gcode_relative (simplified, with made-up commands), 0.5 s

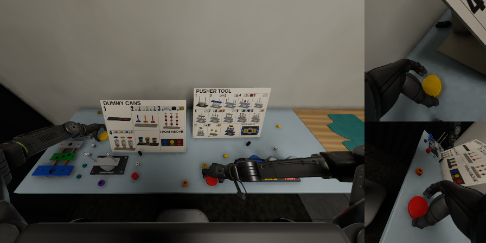R 294 -145 27, 0 0 -100, 34 94 0, 63, tips 13 2 105, 20 77 105, 5 77 105, -8 34 55, -18 33 50. L 546 491 27, 0 0 -100, -99 17 0, 65, tips 13 0 105, 20 -77 105, 6 -79 106, -8 -34 56, -18 -33 50. Base. Head 0 50. Camera 130 1 653, 64 0 -77, 0 -100 0

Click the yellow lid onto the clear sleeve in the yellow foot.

T1 G91 G1 X0.2 Y0.1 Z-9.1 A0.0 B0.0 C0.0 S38.8
T1 M100 (thumb) -0.8 5.0 0.1
T1 M100 (index) -0.1 -7.4 0.0
T1 M100 (middle) -0.1 -7.2 0.0
T2 G91 G1 X0.5 Y-0.6 Z-8.4 A0.0 B0.0 C0.0 S51.3
T2 M100 (thumb) 0.2 -4.9 0.1
T2 M100 (index) -0.1 9.1 0.0
T2 M100 (middle) -0.1 8.2 0.0
